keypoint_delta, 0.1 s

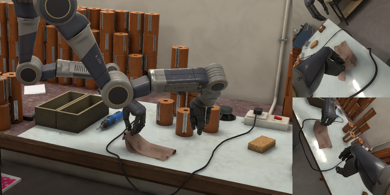R 195 565 1463, 5 100 1, -19 0 98, 29, tips 15 25 124, 21 69 125, 4 69 126, -13 69 122, -27 71 110. L -25 657 1642, 0 100 0, -87 0 49, 0, tips 14 -38 124, 22 -50 126, 4 -51 125, -13 -47 122, -28 -49 109. Camera 718, 1 30 95, 100 -4 0

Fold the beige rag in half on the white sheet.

R500500500501500496499500504t500500500i500500500m500500500r500500500l500500500 L501495499t502492498i499505499m500500500r500499500l500500500
